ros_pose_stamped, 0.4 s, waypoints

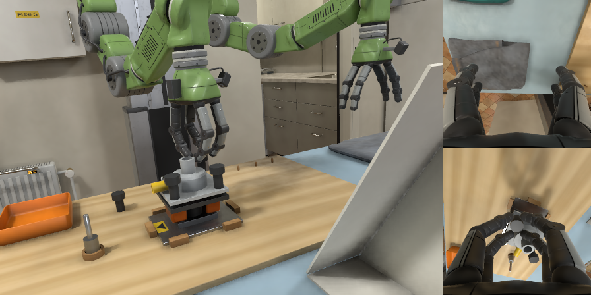R 535 -98 126, 0 0 -100, 92 39 0, 10, tips 19 -13 147, 18 13 147, -18 13 147, -18 -13 146. L 478 386 153, 0 0 -100, 0 -100 0, 126, tips 18 74 147, 18 -74 147, -18 -74 147, -18 74 147. Base. Camera 1091 -290 280, -89 38 -25, 41 91 -9
right_pose: {position: {x: 0.5347, y: -0.0981, z: 0.1256}, orientation: {x: -0.551, y: -0.835, z: 0.000, w: 0.001}}
right_gripper: {position: 0.0105}
right_thumb: {thumb_x: 0.0188, thumb_y: -0.0130, thumb_z: 0.1466}
right_index: {index_x: 0.0184, index_y: 0.0134, index_z: 0.1466}
right_middle: {middle_x: -0.0184, middle_y: 0.0134, middle_z: 0.1468}
right_ring: {ring_x: -0.0184, ring_y: -0.0134, ring_z: 0.1464}
left_pose: {position: {x: 0.4784, y: 0.3864, z: 0.1529}, orientation: {x: 1.000, y: 0.000, z: -0.001, w: 0.000}}
left_gripper: {position: 0.1261}
left_thumb: {thumb_x: 0.0184, thumb_y: 0.0740, thumb_z: 0.1466}
left_index: {index_x: 0.0184, index_y: -0.0741, index_z: 0.1465}
left_middle: {middle_x: -0.0184, middle_y: -0.0741, middle_z: 0.1465}
left_ring: {ring_x: -0.0184, ring_y: 0.0741, ring_z: 0.1465}
base: {forward: 0.0000, left: 0.0000, turn_left: 0.000}

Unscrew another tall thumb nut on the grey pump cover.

right_pose: {position: {x: 0.5342, y: -0.0985, z: 0.1177}, orientation: {x: -0.854, y: -0.520, z: 0.002, w: 0.001}}
right_gripper: {position: 0.0106}
right_thumb: {thumb_x: 0.0189, thumb_y: -0.0131, thumb_z: 0.1466}
right_index: {index_x: 0.0184, index_y: 0.0128, index_z: 0.1465}
right_middle: {middle_x: -0.0184, middle_y: 0.0135, middle_z: 0.1470}
left_pose: {position: {x: 0.4783, y: 0.3863, z: 0.1530}, orientation: {x: 1.000, y: 0.000, z: -0.001, w: 0.000}}
